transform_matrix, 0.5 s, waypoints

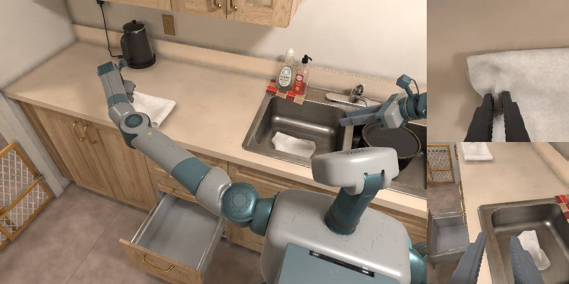R 446 16 1207, 26 72 -64, 94 -34 0, 36. L 530 949 971, 45 15 -88, 18 -98 -8, 14. Camera -374 130 1834, 65 28 -71, 38 -93 -2
right matrix: 0.216 0.941 0.260 0.446 0.603 -0.338 0.723 0.016 0.768 0.001 -0.641 1.207; gripper: 0.036
left matrix: 0.873 0.181 0.454 0.530 0.124 -0.980 0.154 0.949 0.472 -0.078 -0.878 0.971; gripper: 0.014

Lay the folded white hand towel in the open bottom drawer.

right matrix: 0.216 0.941 0.260 0.446 0.603 -0.338 0.723 0.016 0.768 0.001 -0.640 1.207
left matrix: 0.893 0.192 0.407 0.509 0.016 -0.918 0.397 0.878 0.449 -0.348 -0.823 1.135; gripper: 0.007
